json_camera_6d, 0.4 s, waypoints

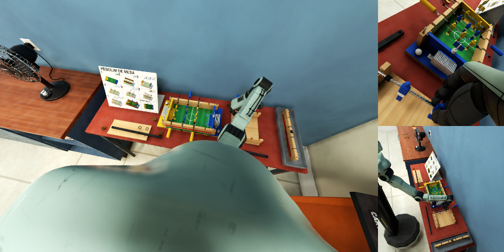R 348 -82 887, 33 50 80, -92 0 38, 6, tips 19 42 148, 31 67 151, 8 68 149, -13 52 68. Base. Head 20 62. Camera 845, 0 -47 -88
{"arm": {"position": [0.348, -0.082, 0.887], "rotation": [-0.186, 0.869, -0.459, -0.924, 0.004, 0.382], "gripper": 0.006, "thumb": [0.019, 0.042, 0.148], "index": [0.031, 0.067, 0.151], "middle": [0.008, 0.068, 0.149], "ring": [-0.013, 0.052, 0.068]}, "base": [0.000, 0.000, 0.000], "head": [0.350, 1.083]}

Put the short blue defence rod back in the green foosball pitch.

{"arm": {"position": [0.348, -0.082, 0.887], "rotation": [-0.186, 0.867, -0.463, -0.924, 0.005, 0.382], "gripper": 0.000, "thumb": [0.021, 0.061, 0.141], "index": [0.029, 0.055, 0.147], "middle": [0.007, 0.060, 0.146], "ring": [-0.013, 0.052, 0.068]}, "base": [0.000, 0.000, 0.000], "head": [0.346, 1.082]}
